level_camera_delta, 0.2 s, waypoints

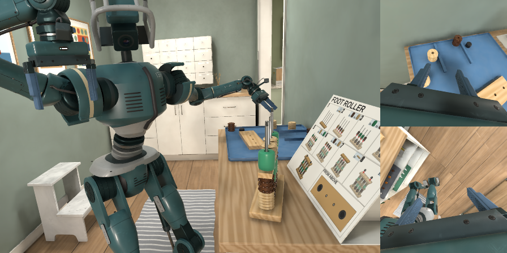R -276 62 563, 0 100 0, -67 0 -74, 110. L 430 277 1363, 59 68 -43, -59 0 -81, 62. Base. Camera 408, -2 25 97, 100 7 0

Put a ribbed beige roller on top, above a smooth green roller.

R500500500 L506519541500498500500
